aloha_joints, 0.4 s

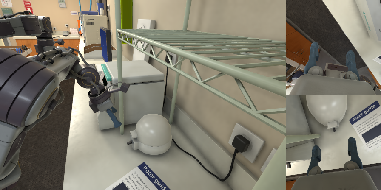R joints 166 34 42 118 75 -29 8, 365 -278 169, 33 -24 -91, -58 -81 0, 72. L joints 163 -6 16 71 50 -92 -33, 392 164 273, 0 0 -100, 0 -100 0, 72. Torso joints 573. Base. Camera 58 -596 484, 74 49 -46, 56 -83 4
[2.849, -0.111, 0.277, 1.239, 0.880, -1.603, -0.583, 1.00, 2.906, 0.590, 0.726, 2.051, 1.311, -0.512, 0.145, 1.00, 0.573, 0.000, 0.000, 0.000]

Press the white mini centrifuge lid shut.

[2.849, -0.112, 0.276, 1.239, 0.880, -1.603, -0.583, 1.00, 2.916, 0.580, 0.731, 2.019, 1.325, -0.576, 0.117, 1.00, 0.573, 0.000, 0.000, 0.000]
